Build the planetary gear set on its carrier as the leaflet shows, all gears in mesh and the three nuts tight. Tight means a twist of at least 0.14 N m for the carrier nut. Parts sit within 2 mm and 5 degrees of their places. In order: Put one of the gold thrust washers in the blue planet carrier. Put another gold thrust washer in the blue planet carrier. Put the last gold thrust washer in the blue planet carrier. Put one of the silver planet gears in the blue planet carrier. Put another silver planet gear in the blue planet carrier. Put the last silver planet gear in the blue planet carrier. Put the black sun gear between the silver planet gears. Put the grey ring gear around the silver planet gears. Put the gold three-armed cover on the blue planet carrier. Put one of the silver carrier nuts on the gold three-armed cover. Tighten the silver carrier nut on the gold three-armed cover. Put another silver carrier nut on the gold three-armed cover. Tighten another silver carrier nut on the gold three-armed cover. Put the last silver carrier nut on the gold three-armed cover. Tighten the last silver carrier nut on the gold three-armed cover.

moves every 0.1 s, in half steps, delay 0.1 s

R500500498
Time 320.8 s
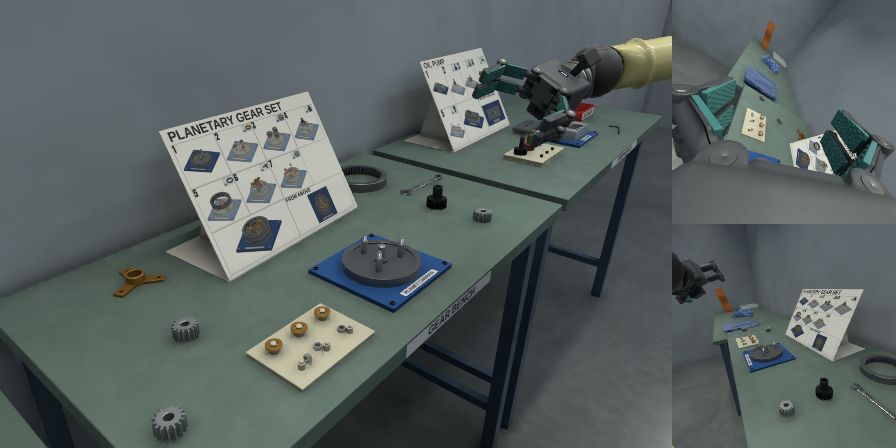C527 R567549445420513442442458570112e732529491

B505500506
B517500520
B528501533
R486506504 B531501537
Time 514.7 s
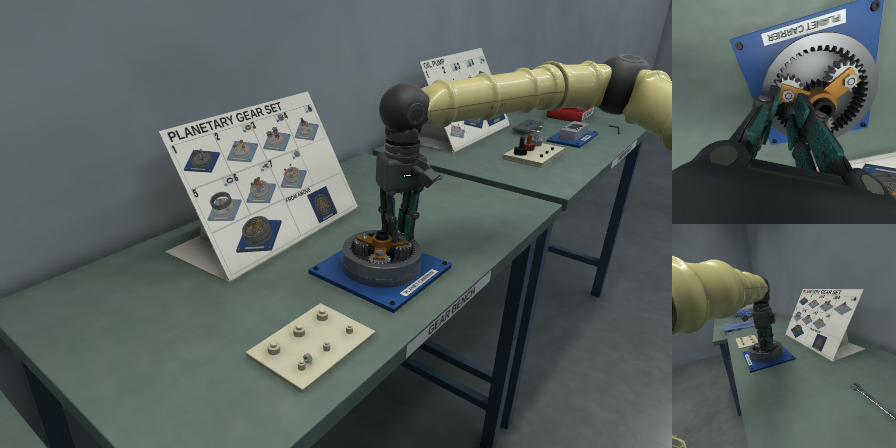C527 R531614475500600500405500467021e645554514

hold
hold
hold
R500500498500502500500
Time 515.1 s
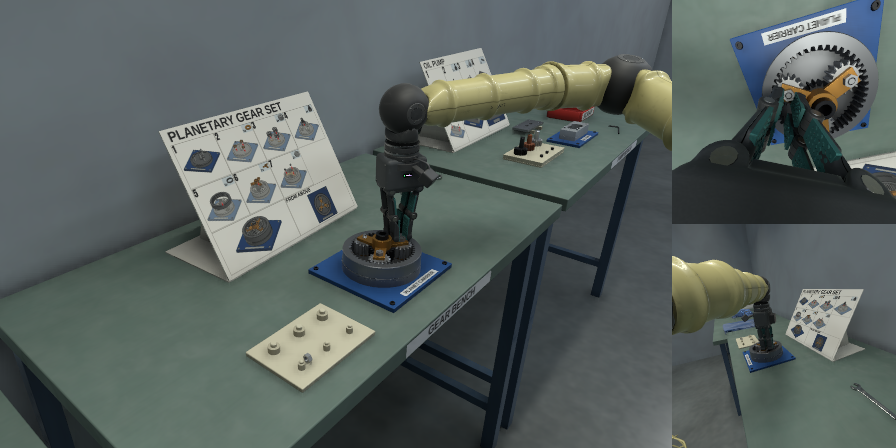C527 R531614475500600500406500467012e645554514

R506500499500532500500
R512500500502572500500
R516500500502594500500
R516500496500598500500e512492500
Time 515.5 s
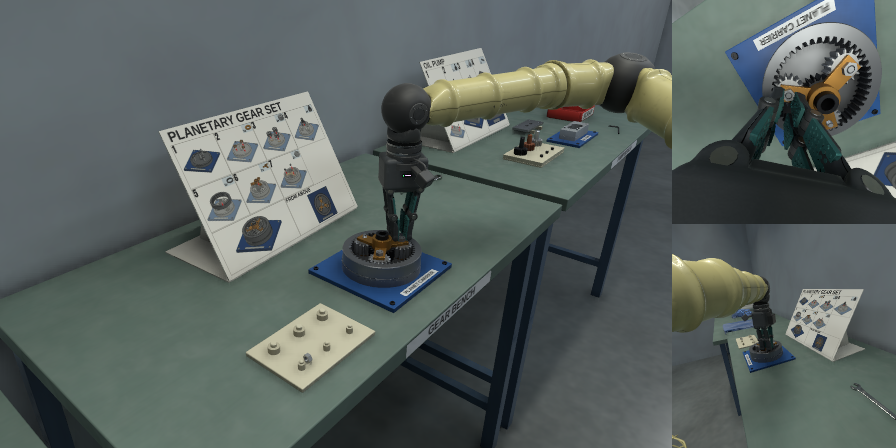C527 R533614475500600500400500494012e646553514

R515500494500598500500e510496501
R513500490500596500500
R511500488500598500500
R508500487500598500500
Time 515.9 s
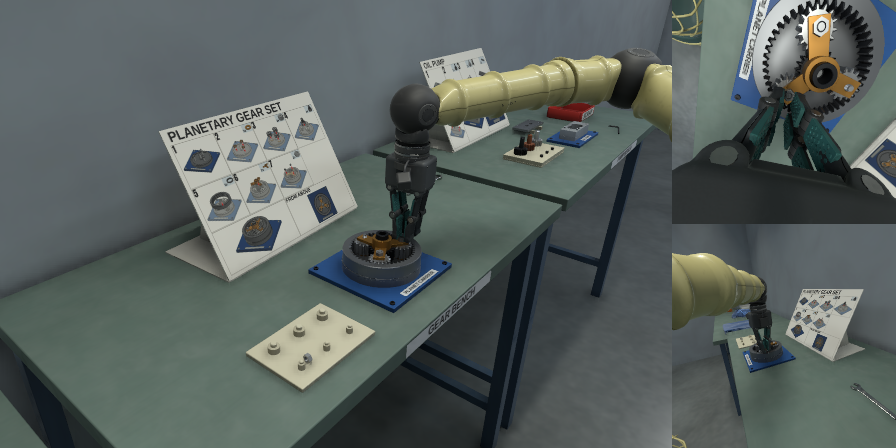C527 R536614474500600501423499563012e649551514

R506500485500596500500e502488498
R502500486500596500500e497488496
R500500484500598500500e493486495
R498500484500598500500e493486495
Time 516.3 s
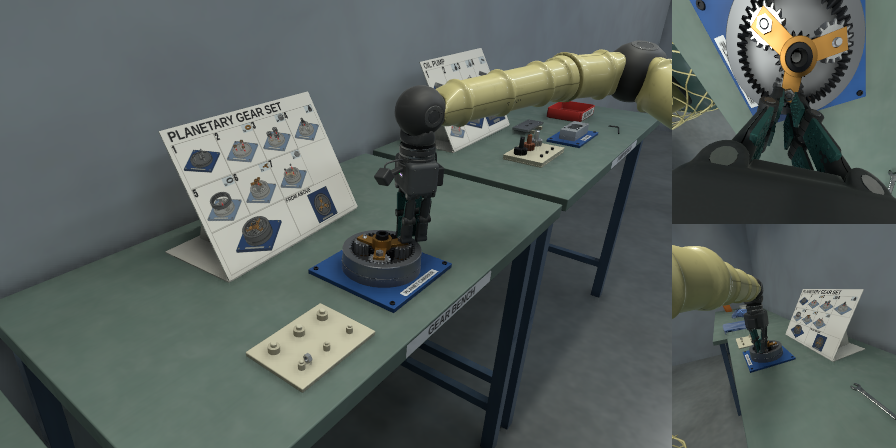C527 R538614470500600501495499600012e649547513

R494500487500598500500e489484493
R492500487500598500500e489482493
R488500489500598500500e487482492
R487498492500598500500e487482492
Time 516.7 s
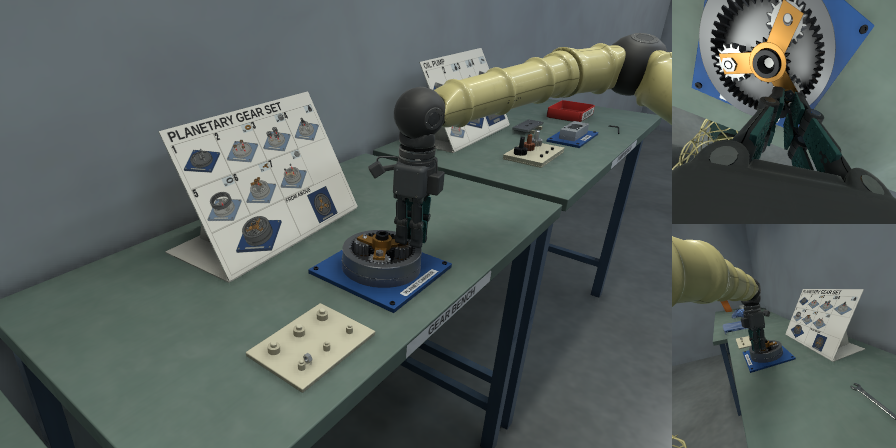C527 R537614467500600500564500577012e646543512

R485498494500600502500e489480491
R487498496502586502500e487482492
R492498499502548502500e493490495
hold
